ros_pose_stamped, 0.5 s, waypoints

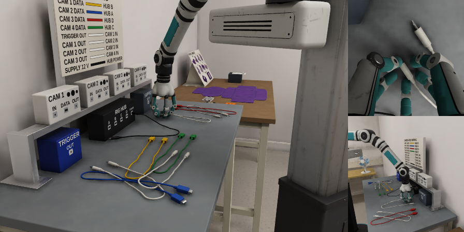R 719 76 17, 5 2 -100, -88 -47 -5, 33, tips 0 -24 147, 23 -7 147, 15 20 147, -15 20 147, -23 -7 147. Base. Camera -470 647 401, 85 -45 -29, -47 -88 0
pose: {position: {x: 0.7193, y: 0.0759, z: 0.0173}, orientation: {x: -0.857, y: 0.515, z: -0.014, w: 0.022}}
gripper: {position: 0.0330}
thumb: {thumb_x: 0.0000, thumb_y: -0.0240, thumb_z: 0.1467}
index: {index_x: 0.0232, index_y: -0.0073, index_z: 0.1467}
middle: {middle_x: 0.0147, middle_y: 0.0200, middle_z: 0.1466}
ring: {ring_x: -0.0146, ring_y: 0.0200, ring_z: 0.1466}
little: {little_x: -0.0234, little_y: -0.0074, little_z: 0.1468}
base: {forward: 0.0000, left: 0.0000, turn_left: 0.000}

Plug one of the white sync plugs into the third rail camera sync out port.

pose: {position: {x: 0.7215, y: 0.0773, z: 0.0126}, orientation: {x: -0.857, y: 0.515, z: -0.014, w: 0.021}}
gripper: {position: 0.0300}
thumb: {thumb_x: 0.0000, thumb_y: -0.0230, thumb_z: 0.1457}
index: {index_x: 0.0212, index_y: -0.0073, index_z: 0.1457}
middle: {middle_x: 0.0137, middle_y: 0.0190, middle_z: 0.1456}
ring: {ring_x: -0.0136, ring_y: 0.0190, ring_z: 0.1455}
little: {little_x: -0.0214, little_y: -0.0074, little_z: 0.1458}
base: {forward: -0.0001, left: 0.0000, turn_left: 0.000}
